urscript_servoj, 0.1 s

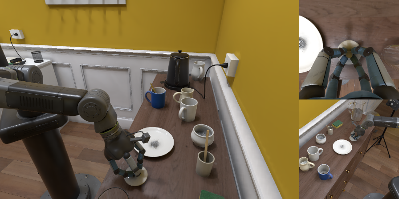R joints -61 -69 -101 93 103 -57 -26, 270 -564 36, 27 -28 -92, -96 -2 -27, 17, tips 0 -18 146, 18 0 146, 1 15 146, -15 -1 146. Camera 120 -894 500, 47 73 -50, 84 -54 0
servoj([-1.0716, -1.2024, -1.7571, 1.6273, 1.7996, -0.9956, -0.4459])
rq_move(226)
set_thumb([0.000, -0.018, 0.146])
set_index([0.018, 0.000, 0.146])
set_middle([0.001, 0.015, 0.146])
set_ring([-0.015, -0.001, 0.146])

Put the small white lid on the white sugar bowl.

servoj([-1.0711, -1.2018, -1.7546, 1.6266, 1.8010, -0.9977, -0.4462])
rq_move(253)
set_thumb([0.000, -0.010, 0.143])
set_index([0.005, 0.000, 0.141])
set_middle([0.000, 0.005, 0.141])
set_ring([-0.005, 0.001, 0.141])
